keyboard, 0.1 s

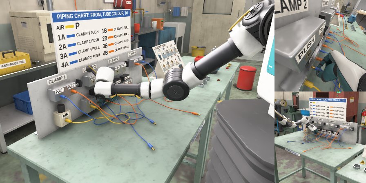R -177 468 980, -41 90 13, 49 10 87, 1, tips 14 35 124, 16 57 126, 7 45 63, -10 43 55, -22 42 51. Base. Camera 528, 0 38 92, 100 -1 0

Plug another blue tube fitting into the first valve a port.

> a1 w1 x1
